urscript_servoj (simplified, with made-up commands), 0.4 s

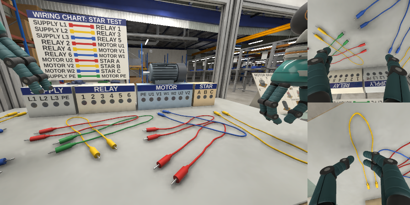R joints 74 81 -54 103 91 -89 -45, 479 -348 68, 2 0 -100, 10 100 0, 21, tips 0 -20 146, 12 18 146, -12 18 146. L joints 77 91 -44 123 95 -90 -36, 429 308 159, 20 0 -98, -1 100 -1, 126, tips 0 75 145, 12 -74 147, -12 -74 147. Torso joints 451. Base. Head 0 15. Camera 199 0 183, 97 0 -26, 0 -100 0
right: servoj([1.2969, 1.4160, -0.9472, 1.7902, 1.5840, -1.5449, -0.7903])
right: rq_move(212)
right: set_thumb([0.000, -0.020, 0.146])
right: set_index([0.012, 0.018, 0.146])
right: set_middle([-0.012, 0.018, 0.146])
left: servoj([1.3376, 1.5860, -0.7598, 2.1439, 1.6589, -1.5678, -0.6343])
left: rq_move(0)
left: set_thumb([0.000, 0.075, 0.145])
left: set_index([0.012, -0.074, 0.147])
left: set_middle([-0.012, -0.074, 0.147])
set_torso([0.451])
set_base([0.000, 0.000, 0.0000])
set_head([0.0002, 0.2585])

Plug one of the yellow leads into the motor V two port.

right: servoj([1.2888, 1.3976, -0.9566, 1.7586, 1.5729, -1.5404, -0.8018])
right: set_index([0.012, 0.019, 0.146])
right: set_middle([-0.012, 0.019, 0.146])
